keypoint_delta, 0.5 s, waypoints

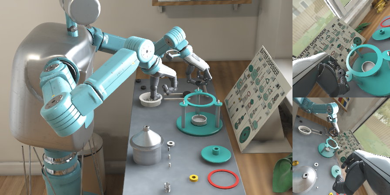R 40 592 1182, 0 100 0, 78 0 62, 13, tips 17 27 106, 17 67 108, 6 43 74. L 195 716 1536, 1 100 0, -96 1 29, 10, tips 18 -29 106, 18 -63 108, 6 -44 63. Base. Camera 865, -1 45 89, 100 3 0

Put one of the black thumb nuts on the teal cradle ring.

R500500500504500503496500498t500500500i500500500m500500500 L499505498511501496493500502t500498498i501507497m500500500 B500500500
